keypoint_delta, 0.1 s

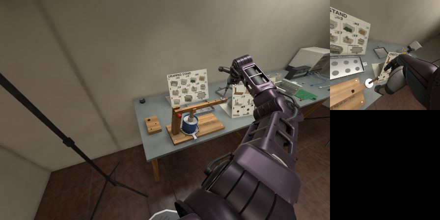R 384 347 596, 0 100 7, 57 -6 82, 30, tips 13 10 105, 12 68 106, 6 36 62, -8 34 55, -18 33 50. Base. Head -38 42. Camera 695, 0 67 74, 100 0 0

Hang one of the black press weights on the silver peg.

R499494499503499503498500496t500500500i500500500m500500499r500500500l500500500 B500500500 E500500
